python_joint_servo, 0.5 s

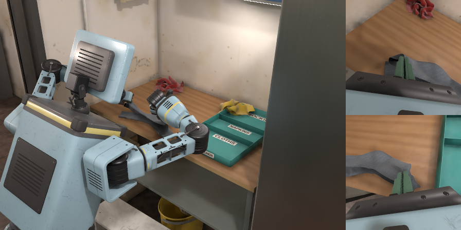R joints 121 25 -82 102 -120 77 59, 605 -33 89, 59 21 -78, 33 -94 0, 4. L joints 147 43 -119 112 -127 73 97, 625 256 87, 72 23 -65, 31 -95 0, 2. Torso joints 365. Base. Camera -620 -1073 969, 68 56 -47, 63 -77 0
right.servo_j([2.119, 0.436, -1.435, 1.776, -2.090, 1.347, 1.038])
right.gripper.move(0.004)
left.servo_j([2.559, 0.743, -2.072, 1.957, -2.214, 1.266, 1.685])
left.gripper.move(0.002)
torso.move(0.365)
base.move(0.000, 0.000, 0.000)

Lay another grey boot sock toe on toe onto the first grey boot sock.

right.servo_j([2.055, 0.460, -1.472, 1.876, -2.178, 1.342, 1.124])
right.gripper.move(0.005)
left.servo_j([2.531, 0.715, -2.119, 1.991, -2.195, 1.305, 1.693])
left.gripper.move(0.000)
torso.move(0.364)
